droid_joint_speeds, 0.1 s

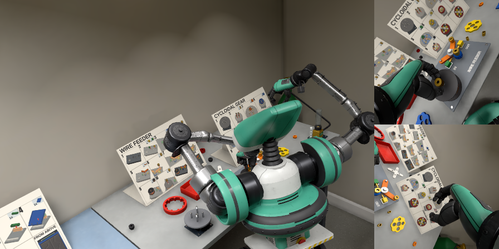R joints 121 81 -69 107 107 -78 -21, 486 -318 337, 31 -7 -95, 65 74 16, 32, tips 15 23 124, 24 70 125, 6 70 125, -10 40 66, -22 39 60. L joints 135 16 -103 130 76 -75 108, 357 -68 115, -1 -1 -100, -98 18 1, 27, tips 15 -26 125, 24 -68 126, 6 -68 125, -10 -40 66, -21 -39 59. Torso joints 179. Base. Camera -912 659 1169, 83 -29 -48, -39 -91 -12

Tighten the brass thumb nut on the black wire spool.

[0.00, -0.01, 0.00, 0.00, 0.00, 0.00, 0.00, 0.66, 0.000, 0.000, 0.000, 0.000, 0.000, 0.000, 0.000, 0.000, 0.000, 0.000, 0.000, 0.000, 0.000, 0.000, 0.000, -0.04, -0.77, 0.04, -0.79, 0.87, -0.99, 1.63, 0.82, 0.000, 0.000, 0.000, 0.000, 0.000, 0.000, 0.000, 0.000, 0.000, 0.000, 0.000, 0.000, 0.000, 0.000, 0.000, 0.000, 0.000, 0.000, 0.00]
